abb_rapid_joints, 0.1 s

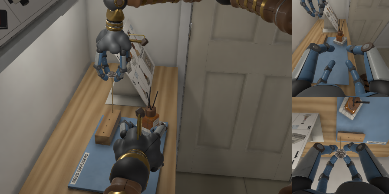R joints 55 90 -91 98 87 -85 -16, 726 -331 229, 7 2 -100, 51 86 5, 36, tips 0 -26 179, 28 0 180, 0 29 180, -28 0 179. L joints 59 74 -117 132 -129 16 -35, 503 -59 186, 21 -89 -41, -62 -44 65, 60, tips 0 40 179, 40 0 179, 0 -40 179, -40 0 179. Torso joints 397. Camera 269 619 787, 27 -80 -53, -94 -33 2
T_ROB_R: MoveAbsJ [55.3,89.8,-91.1,98.1,87.3,-85.2,-16.3], vmax, fine, tool0;
T_ROB_R: g_MoveTo 35.9;
T_ROB_R: Set_thumb [0.0,-26.2,179.4];
T_ROB_R: Set_index [27.7,0.2,179.7];
T_ROB_R: Set_middle [-0.2,29.3,179.6];
T_ROB_R: Set_ring [-28.1,0.3,179.1];
T_ROB_L: MoveAbsJ [58.8,73.9,-117.3,132.3,-129.4,16.3,-35.5], vmax, fine, tool0;
T_ROB_L: g_MoveTo 60.3;
T_ROB_L: Set_thumb [0.0,39.7,178.7];
T_ROB_L: Set_index [39.6,0.1,178.6];
T_ROB_L: Set_middle [-0.3,-40.3,179.1];
T_ROB_L: Set_ring [-39.7,0.0,179.1];
Set_torso [396.5];

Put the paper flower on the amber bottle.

T_ROB_R: MoveAbsJ [56.5,90.0,-90.5,100.1,86.7,-84.8,-15.5], vmax, fine, tool0;
T_ROB_R: g_MoveTo 21.0;
T_ROB_R: Set_thumb [0.0,-21.5,177.4];
T_ROB_R: Set_index [20.1,0.0,176.7];
T_ROB_R: Set_middle [0.1,22.1,176.8];
T_ROB_R: Set_ring [-23.1,0.0,177.1];
T_ROB_L: g_MoveTo 60.2;
T_ROB_L: Set_index [39.4,0.0,178.6];
T_ROB_L: Set_middle [-0.5,-40.0,179.1];
T_ROB_L: Set_ring [-39.6,0.0,179.2];
